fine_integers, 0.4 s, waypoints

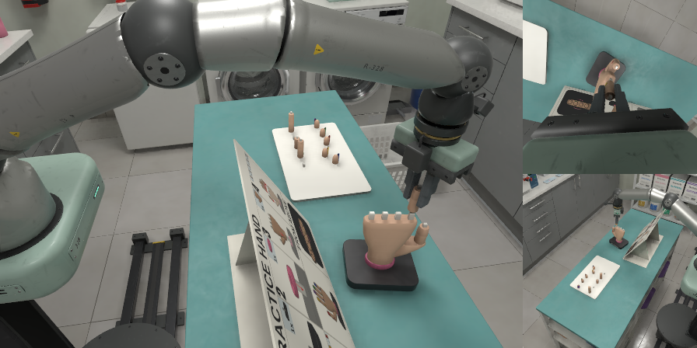R 740 -72 205, -1 -1 -100, 44 -90 1, 16. Base. Camera 448 -473 623, 6 77 -64, 99 -12 -5
74003,-7153,20472,30531,7029,-117,1633,0,0,0

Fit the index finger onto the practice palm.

74013,-7183,19727,30476,7056,-122,3,-1,22,0
